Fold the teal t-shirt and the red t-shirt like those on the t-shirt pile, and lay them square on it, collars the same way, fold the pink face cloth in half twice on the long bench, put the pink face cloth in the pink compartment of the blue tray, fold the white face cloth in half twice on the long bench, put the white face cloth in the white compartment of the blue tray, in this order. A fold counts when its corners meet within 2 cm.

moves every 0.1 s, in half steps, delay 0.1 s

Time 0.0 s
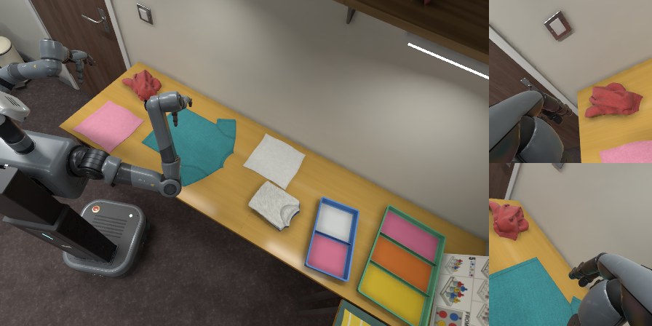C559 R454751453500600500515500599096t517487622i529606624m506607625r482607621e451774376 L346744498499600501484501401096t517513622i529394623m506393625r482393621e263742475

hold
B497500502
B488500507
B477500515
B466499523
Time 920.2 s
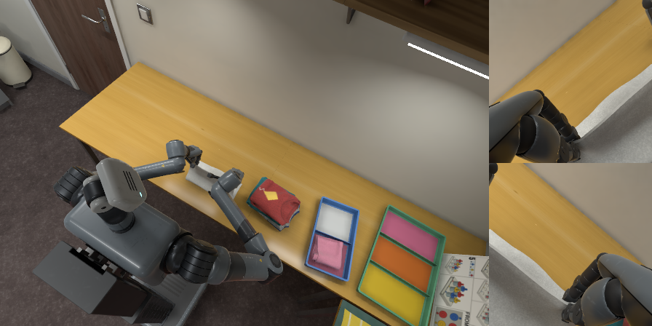C559 R517799392491599489542514590000t514542624i524552625m506554626r487548621e548753292 L473800417495599487445486418000t515460624i524448625m506449625r487453621e379772374

R511514519484500508500 L510514522487500511500
R511516519483500506500 L510514522486498509500
R513516517485500506500 L511516517486500509500
R512518515488500507500 L508516516488500509500
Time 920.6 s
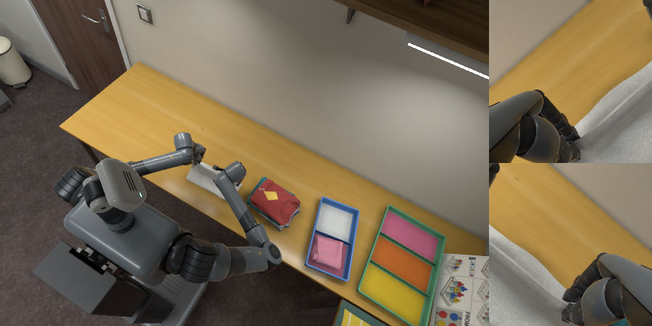C559 R520802396486596476540528587000t514542624i524552625m506554626r487548621e547752300 L475803421488596475447473420000t515460624i524448625m506448625r487453621e387771379

R511520513488502507500 L507518514488500509500
R509520514487502505500 L507518514488500507500
R509520512489500504500 L507518514489500506500
R507518512489500504500 L507518512492500507500
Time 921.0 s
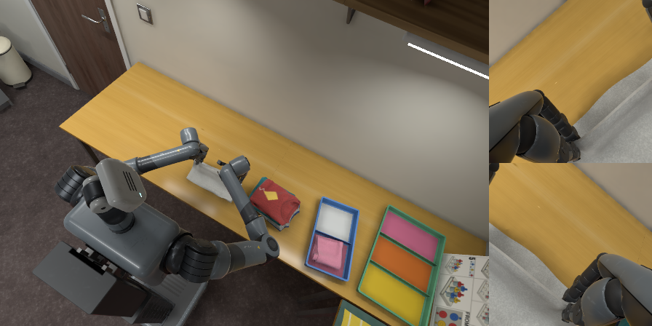C559 R522806398481592466539539583000t514542624i524552625m506554626r487548621e545752306 L477807424481592466449462423000t515460624i524448625m506448625r487453621e393769383

R507516508491500503500 L503516509494500507500
R505510507495500504500 L500512506495500504500
R503506501 L499506503
L498502501
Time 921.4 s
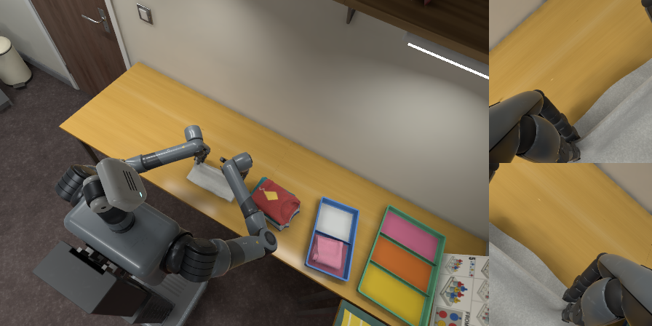C559 R523809401478589460538545581000t514542624i524552625m506555627r487548621e544752311 L478810426477589461450455426000t515460624i524448625m506448625r487453621e397767385

hold
hold
R503504501 L499504504498500501500
R504508501498500501500 L502508506
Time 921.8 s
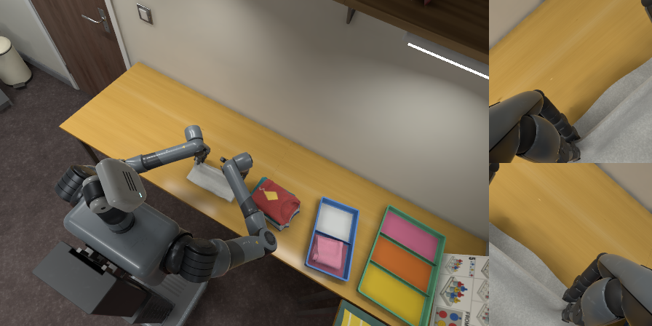C559 R523809401478589461538545581000t514542624i524552625m506555627r487548621e544752311 L478810426477589461450455426000t515460624i524448625m506448625r487453621e397767385

R505512502496500501500 L503510509496500501500
R507514506494500502500 L504514511497500503500
R507516508494500502500 L505516513497498503500
R508516505496500501500 L504516511497498503500
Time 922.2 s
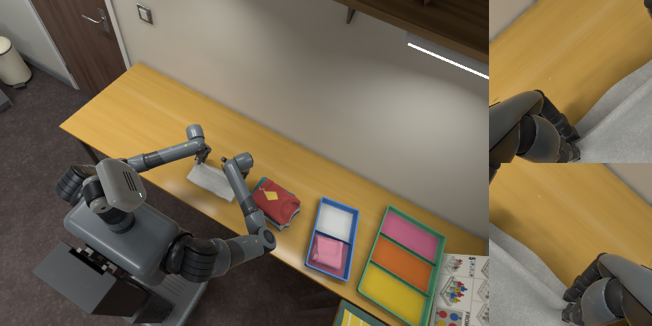C559 R523811401477588458537548580000t514542624i524552625m506555627r487548621e543752313 L479812427476588459451452427000t515460624i524448625m506448625r487453621e399766386

R506516504496500501500 L504516511497500503500
R505516502496500501500 L504518511496500501500
R505516502496500501500 L502518510496500501500
R506516504 L501514508
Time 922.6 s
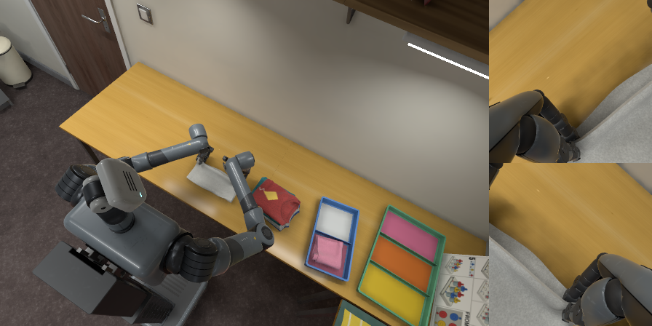C559 R524815402475586455536551578000t514542624i524552625m506555627r487548621e541752315 L480816429475586456452449428000t515460624i524448625m506448625r487453621e403765387

R505512502498500501500 L498510505499500503500
R504508501 L497508503
hold
R504502499
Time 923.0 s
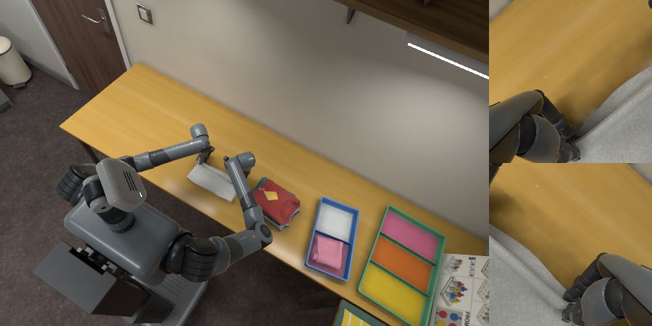C559 R525817403474585454536553577000t514542624i524552625m506555627r487548621e540752317 L480818430474585454453447429000t515460624i524448625m506448625r487453621e405764387

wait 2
R504500499 L497500503
R506500500t508538478i498476488 L499500504t508460478
R504500501t506529486i499482492m500488494r500502500 L500498506t506469485i498519491m500508495r500498500
R505498502t504513495i499492496m500493496r500504500 Lt504485494i499509496m500503498r500496500
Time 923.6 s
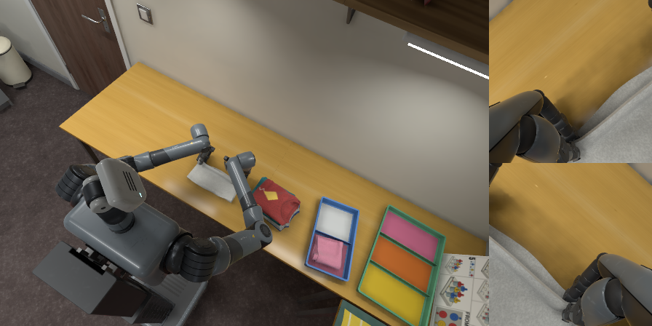C559 R525818404475585454536553577000t514542624i524552625m506555627r487548621e540752317 L481818430474585454453447429000t515460624i524448625m506448625r487453621e405764387

R505496502t503495500i501508501m500503498r499511501 L498498505t502503499i501495499m500494500r499492500
R505494502t503499500i500500499m500498498r500504500 L498496505t502499500i500499499m500499500r500495500
R505492502t503494500i500504499m500502498r499506500 L500494506t502504500i501494499m500494500r499492500
R503492503t501497499i500500498m500500498r500501500 L504492505i500497499m500498500r500496500
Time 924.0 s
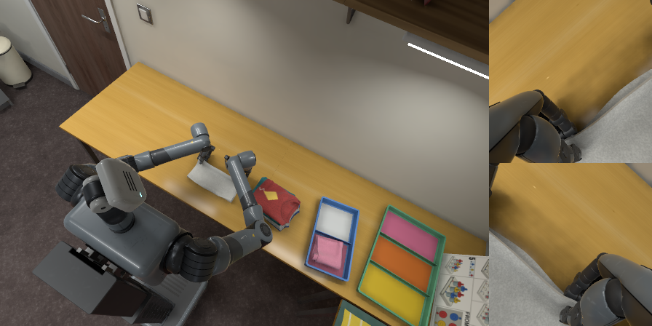C559 R526817404475585454536553577001t517539624i524556626m506556625r487555621e540752318 L481818431473585454453447429001t516462624i524444625m506444625r487446621e405764388

R501494504t501491499i501507498m500507499r499507500 L504494505t501509499i501491499m500493500r499492500
R502494506t500497500i500502500m500502501r500502500 L504494505t500502499i500498500m500499500r500498500
R503492509t499494500i501506501m500507501r499507500 L507494506t500506500i500495501m500494500r499494500
R504492511 L507494508t499503500i500498501m500497500
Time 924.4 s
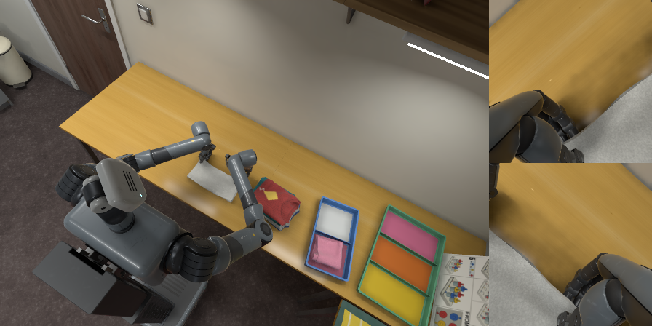C559 R527815405475585454536553577011t518533623i525561624m506560625r486560621e540751319 L481816433473585454453447429012t517468623i525438624m506439625r486439621e406763389

R506494511502500499500t499492500i501508500m500508500r499509500e502490510 L509494512502500499500t500507500i501493500m500492500r499492500
R507496512t500498500i500502500m500502500r500502500e502490510 L507496514503500497500t500502500i500499500m500498500r500498500
R507496514503500497500t500495500i500505500m500505500r500504500 L508496516503500497500t500505500i500496500m500495500r500496500
R508494516503500497500t500498500i500502500m500502500 L508494516504500499500t500502500i500498500m500498500r500498500
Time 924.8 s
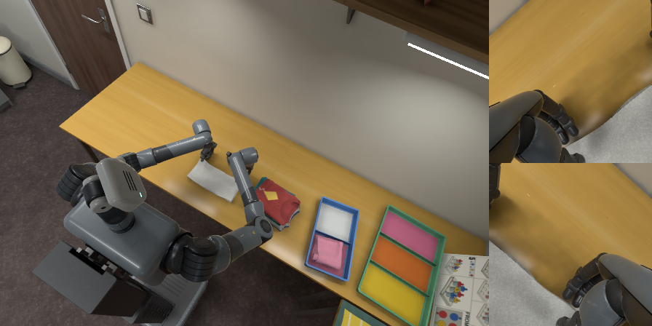C559 R528814408475586455536552578023t517527623i525567625m506566625r486567621e540749321 L483816435475586455452449429023t517473623i525433625m506433625r486433621e408761390

R508494516504500499500t500496500i500503500m500503500r500504500 L509492518506500498500t500504500i500496500m500497500r500497500
R508494516506500498500i500502500m500502500 L510492516505500496500t500502500i500498500
R507494514506500498500i500502500m500502500r500502500 L509492512503500497500t500502500i500498500m500498500r500498500
R508490510506500498500t500498500i500502500m500503500r500502500 L507492508505500496500t500502500i500498500m500498500r500498500
